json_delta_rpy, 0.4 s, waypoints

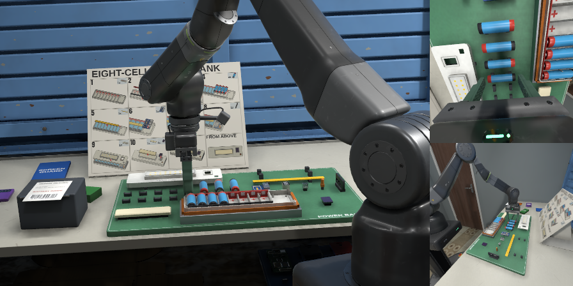R 629 178 48, 0 0 -100, -97 23 0, 73. Camera -613 470 476, 93 -27 -26, -29 -96 -4

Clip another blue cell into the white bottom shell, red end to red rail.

{"arm": {"position": {"x": -0.5, "y": -0.3, "z": -7.2}, "grip": 0.46}}
